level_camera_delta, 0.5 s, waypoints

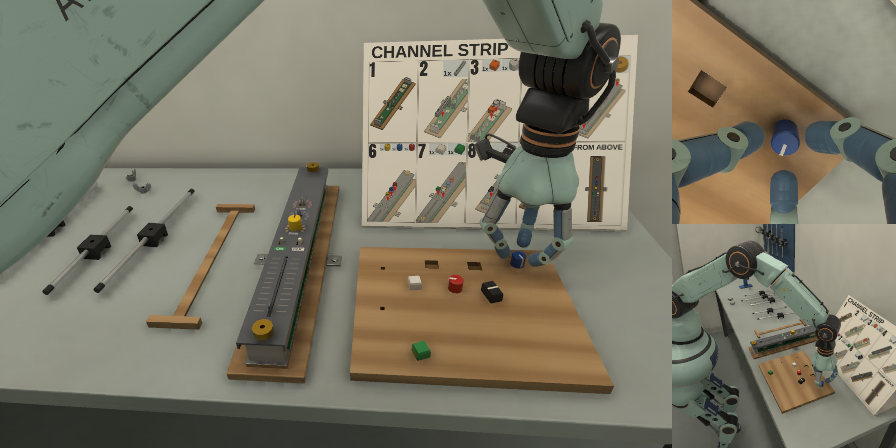R 239 373 477, 0 100 0, 100 0 4, 29, tips 0 -22 147, 20 12 146, -20 11 147. Base. Camera 404, -3 56 83, 100 5 0

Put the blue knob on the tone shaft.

R501514500500500500500t500500500i500500500m500500500
